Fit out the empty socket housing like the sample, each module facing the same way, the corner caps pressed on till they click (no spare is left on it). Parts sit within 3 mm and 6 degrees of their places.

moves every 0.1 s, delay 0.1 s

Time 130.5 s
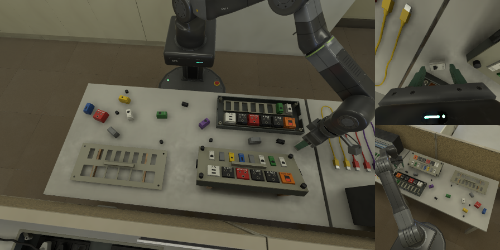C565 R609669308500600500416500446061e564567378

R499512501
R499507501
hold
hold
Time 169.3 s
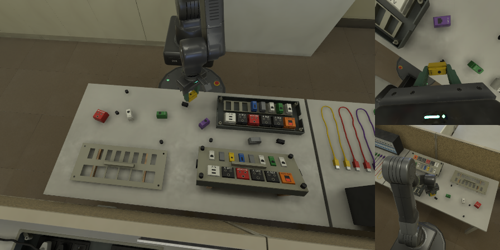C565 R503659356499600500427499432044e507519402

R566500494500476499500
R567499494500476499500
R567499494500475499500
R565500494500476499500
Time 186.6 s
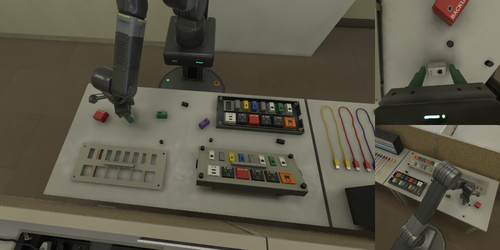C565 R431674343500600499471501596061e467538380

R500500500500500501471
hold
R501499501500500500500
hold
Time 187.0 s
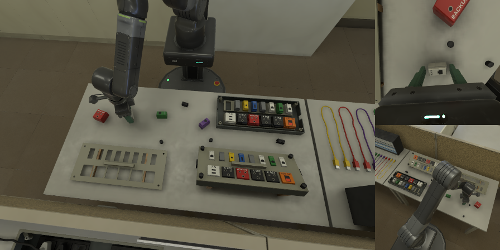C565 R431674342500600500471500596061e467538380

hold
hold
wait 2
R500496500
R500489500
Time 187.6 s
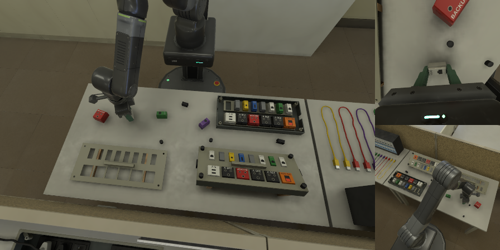C565 R431674342500600500471500596044e467538380

R501479501
R502468501500499500500
R508467501500495500500
R518476502500488500500
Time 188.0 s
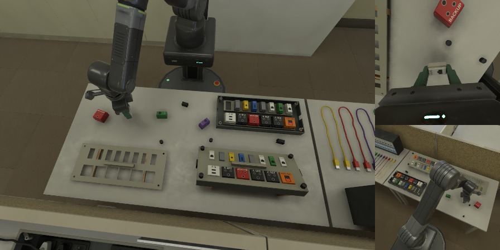C565 R432666342500600499470501595044e469533385

R530487504501479500500
R543495504501469500500
R553499506500462500500
R558499507500459500500
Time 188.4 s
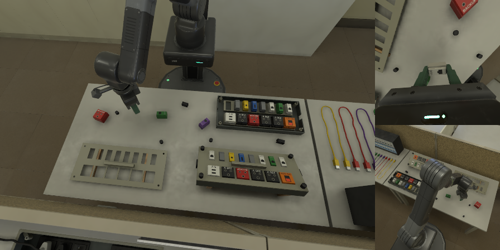C565 R444659343500600500443500582044e478528390

R560499507500458499500
R560500506500457499500
R560500506500456499500
R560500507500456500500
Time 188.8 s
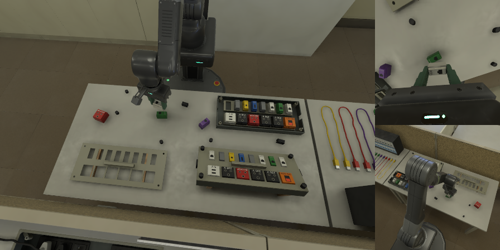C565 R469659346500600500406500533044e491524393

R560499506500457500500
R561499506501457499500
R561500506501456499500
R560500506500456499500
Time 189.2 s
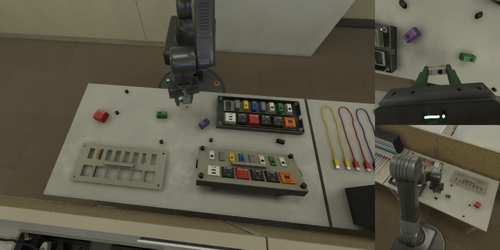C565 R495659349499600501405499469044e505522397

R560500506500457499500
R560500506500457499500
R557500505500458499500
R552500505500462499500
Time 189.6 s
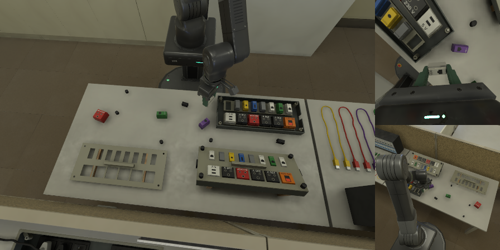C565 R521659352499600500444500417044e518522400

R542502504500470499500
R529507503500479499500
R516513501500488499500
R506517500
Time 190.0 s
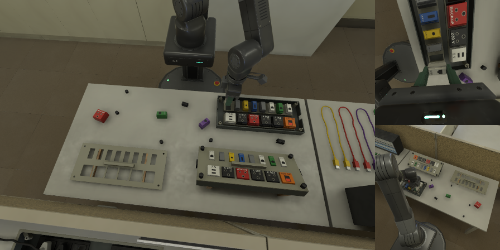C565 R539661354499600500487500401044e528524401

R500514500
R499507501
R499501501500500500500
hold
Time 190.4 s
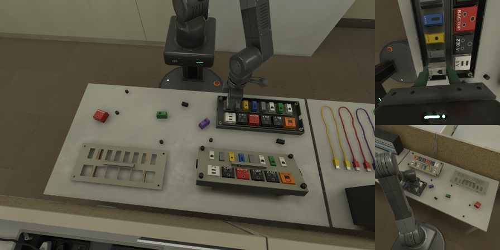C565 R541666353500600500491500400044e531527398

hold
hold
hold
R498499501
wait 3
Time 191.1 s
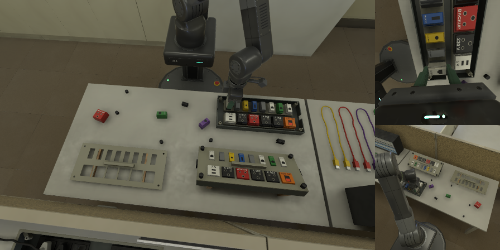C565 R540666354500600500491500400044e531527398

R499500500
R499502500
R500504501
R500505501
R499505501
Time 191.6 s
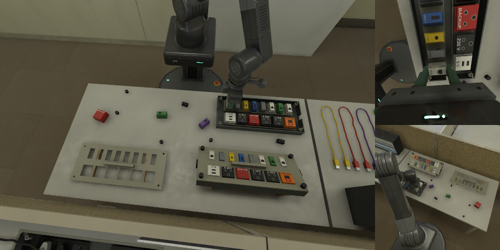C565 R540668354500600500491500400044e531527397

R499505500
R499505501
R499505501
R499505501
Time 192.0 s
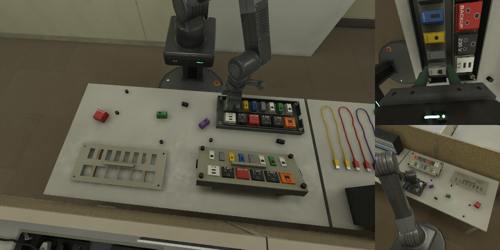C565 R540670354500600500491500400044e532529395

R499506500
R499506501
R499504501
hold
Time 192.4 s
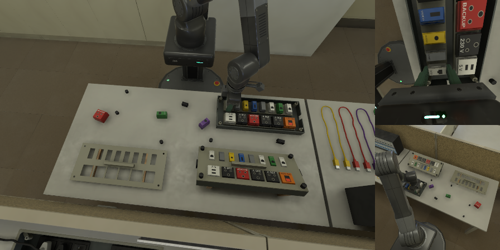C565 R540673354500600500491500400044e534531393

hold
R499499501
hold
hold
hold
R499500501500500500514
R499500501500500500507
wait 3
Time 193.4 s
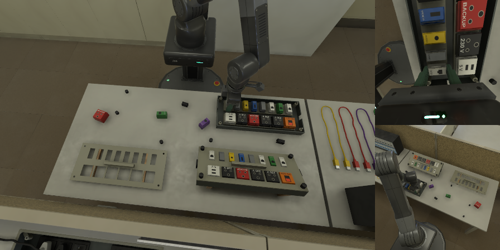C565 R540673354500600500490500400052e534531393

hold
R500499500
hold
R499496500
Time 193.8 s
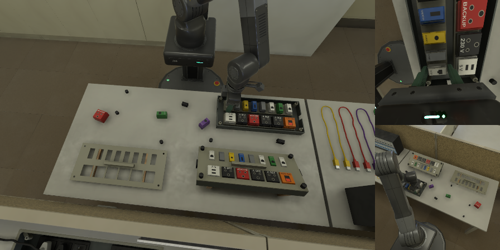C565 R540673354500600500491500400051e534531393

R499490501
R498483501
R496477501
R490478501500502500500
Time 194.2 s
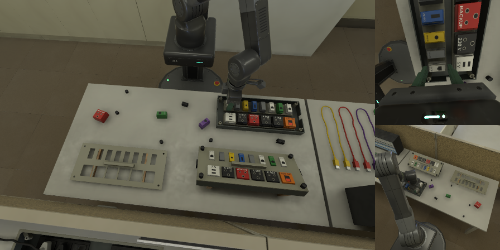C565 R540668354500600500491500400051e532528396

R479486502500504500500
R465495503500505500500
R451499503500507500500
R442500505500509500500
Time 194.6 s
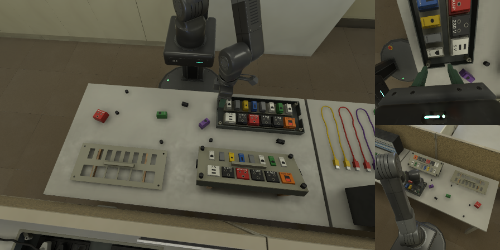C565 R529663354500600500485500401051e524524399

R438499505500509500500
R440499505499509500500
R446500505500508501500
R456501504500507501500
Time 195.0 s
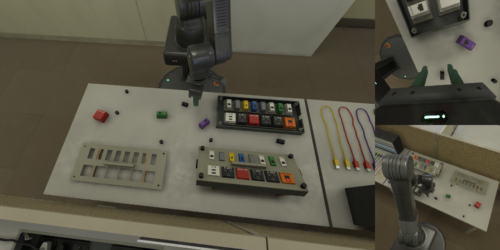C565 R503663356501600500471500404051e511522398

R470505502500505501500
R483507502
R493505501
hold
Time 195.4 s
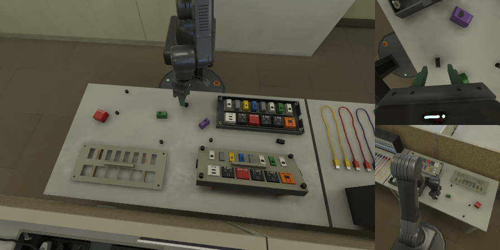C565 R492665357500600500466500406051e504523395

hold
hold
hold
R500501500499500500479
R500504500
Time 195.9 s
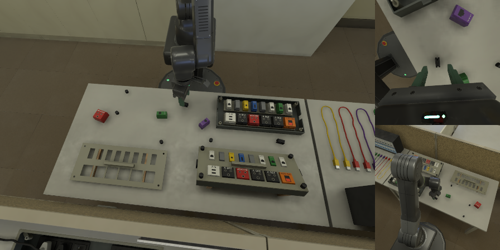C565 R492665357500600500466500406051e504523394

R500515500500499500500
R500524501
R500524500
R500517501
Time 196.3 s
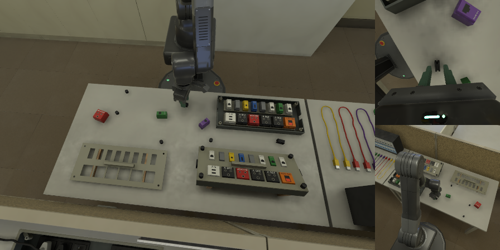C565 R492673356500600500467500406030e505527388

R500509501
hold
hold
hold
R500499501500500500470
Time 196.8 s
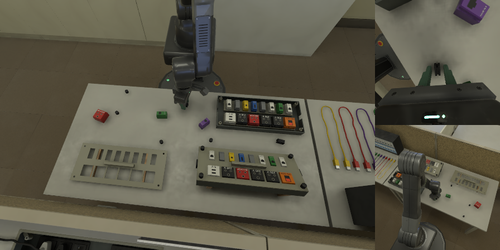C565 R492676356500600500467500406030e505530384

hold
hold
hold
hold
hold
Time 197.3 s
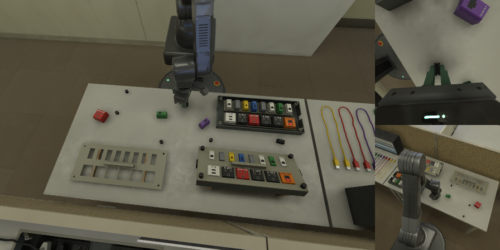C565 R492676357500600500467500406013e505530384

R500496500
R500489500
R500479501
R501468501
R509467500500497500500
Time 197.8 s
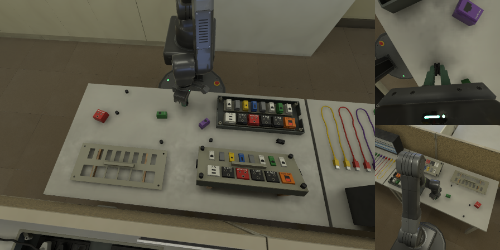C565 R492671356500600500467500406013e505527388

R520477498500492500500
R534488495500485500500
R548495493500479499500
R558499492500475499500
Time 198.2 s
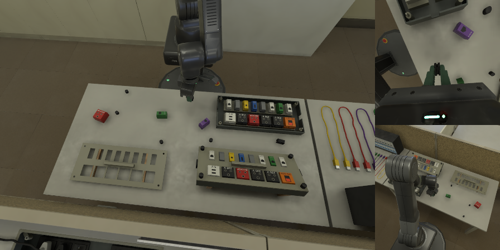C565 R500661355500600500478500402013e508521399

R563500490500474499500
R565499490500473499500
R566499490500472499500
R565500491500472499500
